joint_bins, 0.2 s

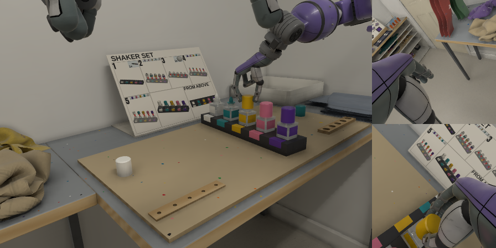R joints 123 97 -112 139 -136 69 -105, 381 -359 126, -1 1 -100, 92 -40 -1, 28, tips 15 24 124, 24 67 125, 6 67 125, -10 42 56. L joints 103 77 -45 127 73 -103 60, 430 330 331, 0 1 -100, -94 -34 0, 96, tips 15 12 123, 21 -106 124, 4 -106 125, -13 -107 122. Torso joints 438. Base. Camera 389 512 318, 20 -93 -30, -98 -20 -5

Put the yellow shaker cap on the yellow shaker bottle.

121 95 132 125 133 187 217 35 128 128 128 128 128 128 128 128 128 128 128 128 128 128 128 128 128 128 128 255 128 128 128 128 128 128 128 128 128 128 128 128 128 128 128 128
